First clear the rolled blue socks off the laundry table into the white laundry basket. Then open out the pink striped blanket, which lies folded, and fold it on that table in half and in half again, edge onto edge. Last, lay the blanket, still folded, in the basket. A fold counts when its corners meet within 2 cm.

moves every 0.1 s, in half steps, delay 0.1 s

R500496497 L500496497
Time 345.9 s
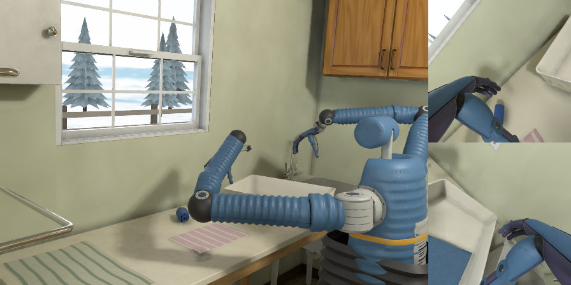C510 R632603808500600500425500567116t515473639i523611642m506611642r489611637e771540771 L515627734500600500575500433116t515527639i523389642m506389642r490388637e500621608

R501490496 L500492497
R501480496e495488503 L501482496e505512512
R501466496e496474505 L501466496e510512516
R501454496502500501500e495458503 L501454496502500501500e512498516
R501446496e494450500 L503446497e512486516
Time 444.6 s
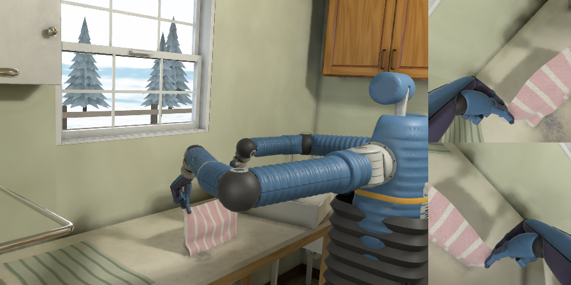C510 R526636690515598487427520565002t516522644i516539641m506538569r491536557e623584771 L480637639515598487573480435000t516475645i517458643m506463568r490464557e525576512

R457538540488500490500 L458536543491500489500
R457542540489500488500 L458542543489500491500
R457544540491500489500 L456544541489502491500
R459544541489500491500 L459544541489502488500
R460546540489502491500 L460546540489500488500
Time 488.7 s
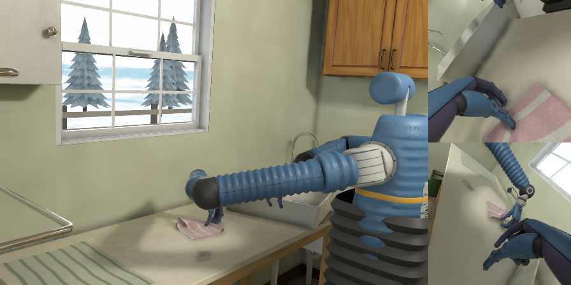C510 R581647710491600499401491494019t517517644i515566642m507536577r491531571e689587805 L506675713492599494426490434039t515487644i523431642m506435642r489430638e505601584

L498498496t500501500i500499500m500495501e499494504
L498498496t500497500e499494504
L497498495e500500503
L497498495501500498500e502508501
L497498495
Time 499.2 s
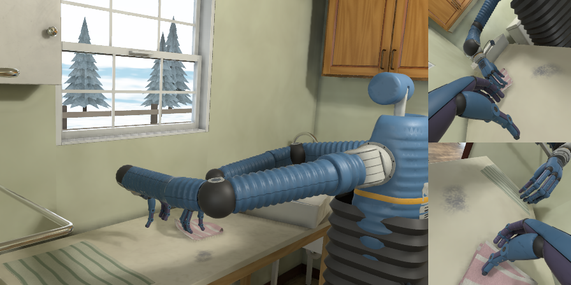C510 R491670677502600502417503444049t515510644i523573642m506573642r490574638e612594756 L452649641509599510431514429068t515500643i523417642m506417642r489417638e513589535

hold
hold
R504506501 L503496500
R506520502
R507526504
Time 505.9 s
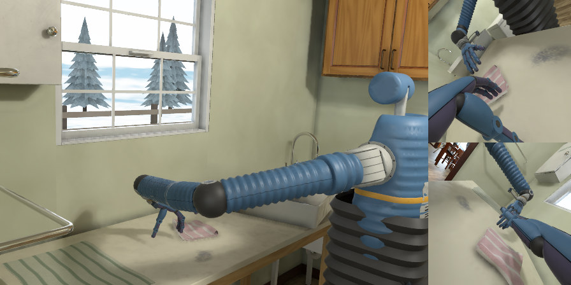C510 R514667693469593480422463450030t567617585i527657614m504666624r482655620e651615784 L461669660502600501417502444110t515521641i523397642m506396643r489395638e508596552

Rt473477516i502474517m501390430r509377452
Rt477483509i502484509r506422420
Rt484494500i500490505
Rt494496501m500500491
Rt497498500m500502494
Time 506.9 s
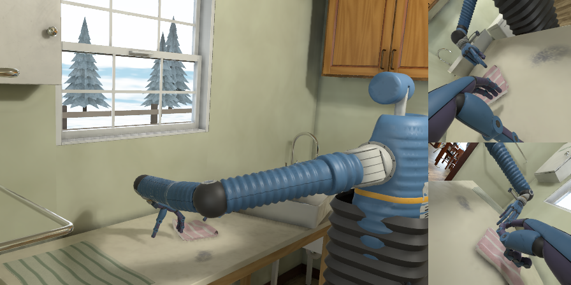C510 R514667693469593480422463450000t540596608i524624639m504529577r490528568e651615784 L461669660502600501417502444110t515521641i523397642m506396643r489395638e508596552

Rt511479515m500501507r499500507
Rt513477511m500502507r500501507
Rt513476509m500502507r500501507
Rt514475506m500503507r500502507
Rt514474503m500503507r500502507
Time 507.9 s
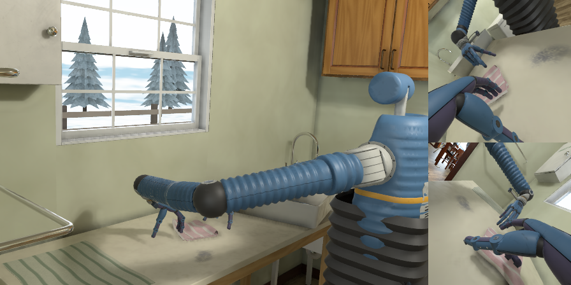C510 R514667693469593480422463450043t580522633i524624638m505537599r489532590e651615784 L461669660502600501417502444110t515521641i523397642m506396643r489395638e508596552

Rt512486491m500505507r500504507
Rt511490491m500506507r500505507
R506496500t510492490m500506507r500505507
Rt510490489m500506507r500505507
Rt510492489m500507506r500506507
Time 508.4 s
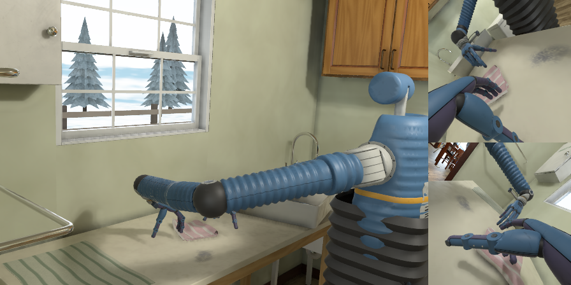C510 R514667693469593480422463450068t599501619i524624638m505545611r489538602e651615784 L461669660502600501417502444110t515521641i523397642m506396643r489395638e508596552

Rt509495490m500507506r500506506
Rt509490487m500507506r499506506
Rt508490486m500508506r500507506 L501500508500504503500
Rt508493487m500508505r500507506 L501506520499512504500
Rt508499489m500508505r501508506 L504510530496520505500
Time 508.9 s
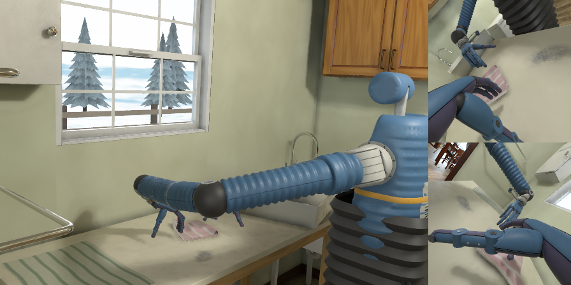C510 R515667693469593480422463450087t614488600i524624638m505556621r489547612e651615784 L461669661501600501416501445110t515521641i523397642m506396643r489395638e508596553

R502496501t507503490m500509505r501508505 L502514534496522505500
Rt507504490m500509505r500508505 L502514528499518504500
Rt507504490m500509504r500509505 L501512514499510504500
Rt507506491m500510504r500509504 L503512503e497504519
Rt506505490m500510503r500509504 L503514500e497506519
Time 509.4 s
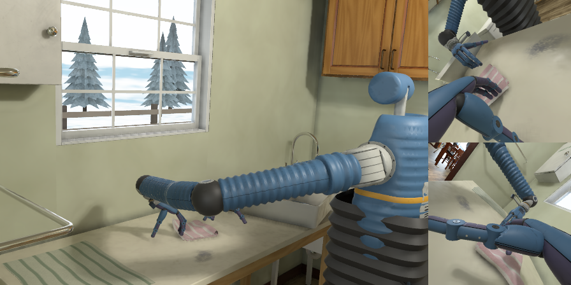C510 R514667694469593480422463450092t626490583i524624638m505570629r490560621e651615784 L460673667497600499409497459110t515521641i523397642m506396643r489395638e506598562

R504496498t506504490m500510503r500509504 L503510500500500500500e498510517
Rt505504489m500510503r500510503 Le500508513
Rt505505490m500511502r500510503 L503504500
Rt505503489m500511502r500510502
Rt504505490m500511501r499510502
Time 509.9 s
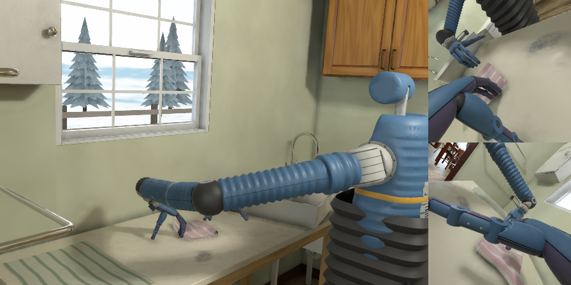C510 R515667693469593480422463450091t634498569i524624638m505584634r490574626e651615784 L461675667498600499409498459110t515521641i523396642m506396642r489395638e506598563

R501500498500502500500t503503492m500511501r499510502
R498506493500506500500m500510501r499511501
R492514488500510500500m500507501r500510501 L504502501
R491516487502510501500m500505501r500508501
R492518485502510501500m500504502r500505501
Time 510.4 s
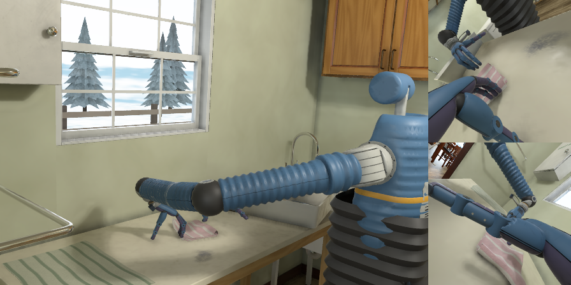C510 R513669692468593481420463454096t639502556i524624638m505603636r489592629e651619782 L460675667498600499409498459110t515521641i523396642m506396642r489395638e506599564

R491516487500512500500m500504502r500504501 Li499499500
R493518486499510502500m500504502r500504502
R495518488500508503500m500504501 Lm499500501
R497520492502506501500m500504501r500503501
R498522496500504500500m500504501r500504501e493516486
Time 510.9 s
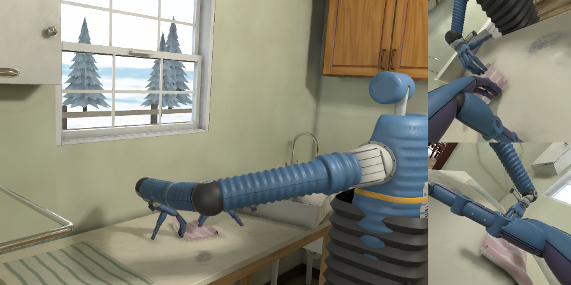C510 R511675689466593484416462461099t639503556i524624638m505609639r489600632e650630776 L460675667498600499409498459110t515521641i523396642m506396642r489395638e506599564

R500522500m500504501r500504501
R503524500m500504501r500504501
R503522500m500504501r500503501
Rm500504501r500504501
Rm500504501 Li501500500
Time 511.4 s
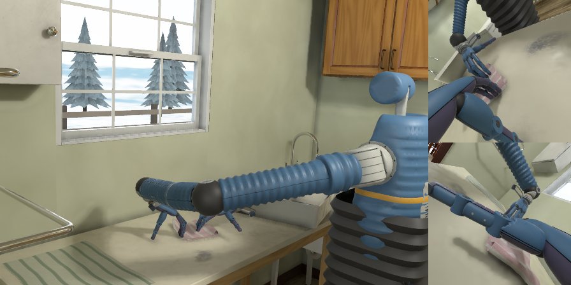C510 R509679689465592485416462462103t639502556i524624638m505616640r489605633e650633774 L461675667498600499409498459110t515521641i522396642m505396642r489395638e506599564

Rm500504501r500504501
R502498501500500500500m500504500r500504501 L502498501500500500500
Rm500504500
Rm500504500r500504501
Rm500504500r500504500 Lm501500500
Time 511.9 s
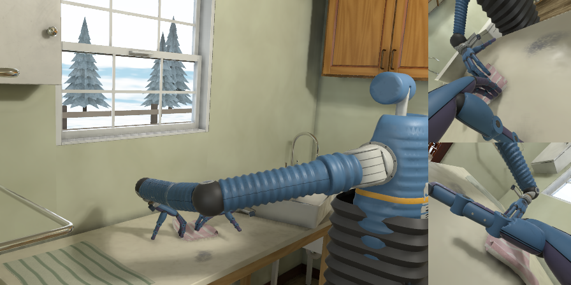C510 R509679689465592485416461462107t639502556i524624638m505624641r488613635e650633774 L461675667499600500409499459110t515521641i523396642m505396642r489395638e506599564

Rr500504500
R502496501r500504500
Rr500504500e490488502 Li500499499
R503496500r500504500e488478505
Rr500504500e486474507
R504494498
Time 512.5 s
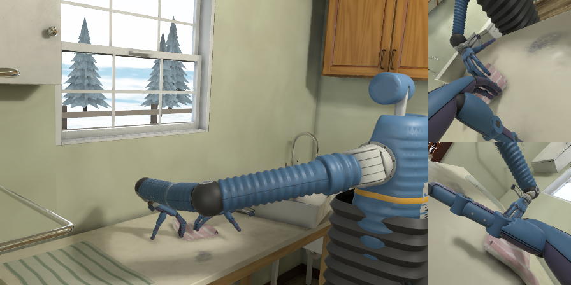C510 R509679689465592485416462462108t639502556i524624638m505626641r488619635e649631775 L460676668499600500409499459111t515521641i523396642m507395642r489395638e506599564

Rr500504500 Li500501501
Lm499501501
hold
hold
R505488497504500493500
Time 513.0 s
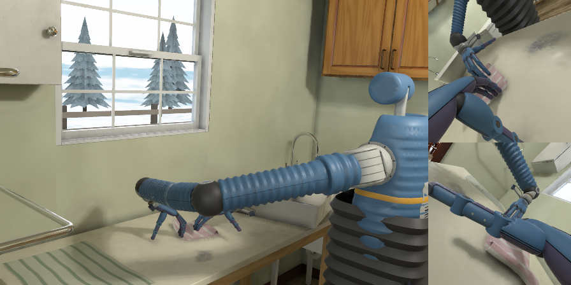C510 R509679689465592485416462462108t639502556i524624638m505626641r488625635e649629775 L461675668499600500409499459110t515521641i523396642m506396642r489395638e506599563

R509480492506500484500 Lm499500500
R512468486511500475500
R514468483512500471500
R512470486511500472500
R511484491510500477500
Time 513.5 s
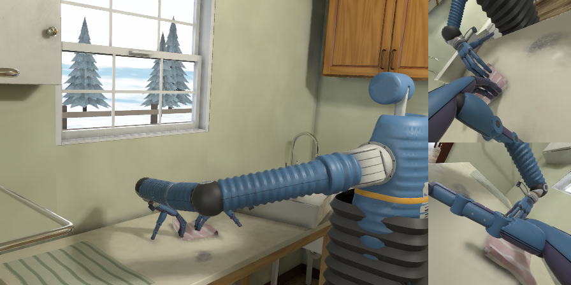C510 R511674687480598491411478460108t639502556i524624638m505626641r488625635e641618776 L460675667499600500409499459110t515521641i523396642m506396642r489395638e506599563

R507502495506500487500
R506516500
R506522500
R503516500
R501508498
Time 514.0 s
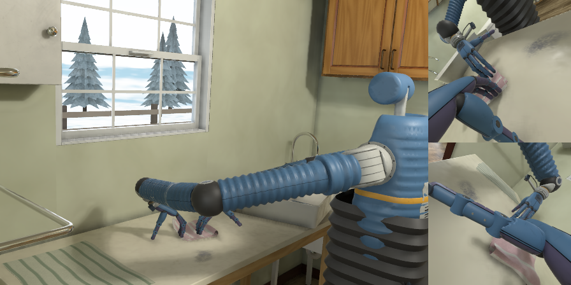C510 R513676686491599496409490460108t639502556i524624638m505626641r488625635e637614774 L461675667499600500409499459110t515521641i523396642m506396642r489395638e506599563

hold
hold
Lm500499500
hold
R498498499
R493498496e482492490
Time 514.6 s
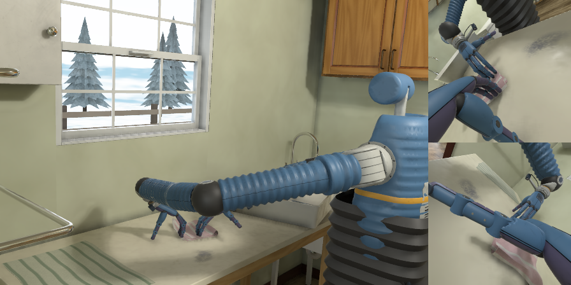C510 R513678686490599495409489460108t639502556i524624638m505626641r488625635e637615774 L460675667499600500409499459110t515521641i523396642m506396642r489395638e506599563

R490498494
R488498492
R487498494 Li499500500
R487498494
R490498494 Lm500500501
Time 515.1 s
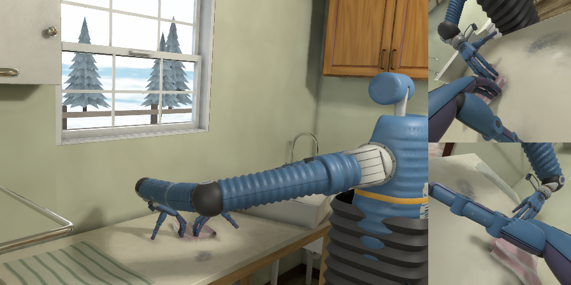C510 R509678684490599495409489460108t639502556i524624638m505626641r488625635e634614772 L460675667499600500409499459110t515521641i523396642m506396642r489395638e506599563

hold
hold
hold
R512498505 Li501500500
R521498510
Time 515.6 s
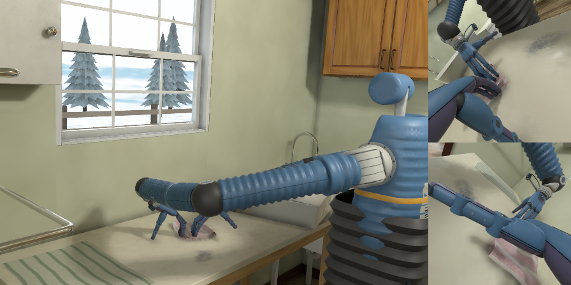C510 R508678684490599495409489460108t639502556i524624638m505626641r488625635e632614771 L460675667499600500409499459110t515521641i522396642m506396642r489395638e506599563

R525494511
R522488508
R515466505 Lm500501500
R510444501
R517438493506504502500e492466506
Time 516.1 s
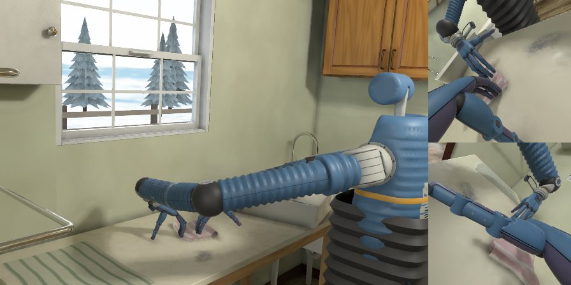C510 R513673686490599496409489460108t639502556i524624638m505627641r488625635e636613774 L461675668499600500409499459110t515521641i523396642m506396642r489395638e506599563

R530448486513510503500
R541468480520516504500
R548492478524520505500
R552504474526522507500
R555506473526522507500
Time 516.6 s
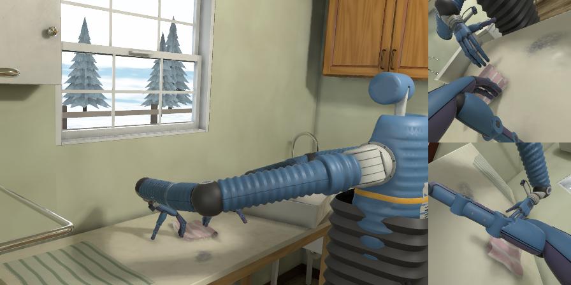C510 R521666683487598512405491470108t639502556i524624638m505627641r488625635e635608775 L461675668499600500409499459110t515521641i523396642m506396642r489395638e506599563

R553506475526522507500
R548506478526520507500e471506472
R537504482520514504500e473502474
R526502488513510503500e480502480 Li500500499
R515500495507506501500
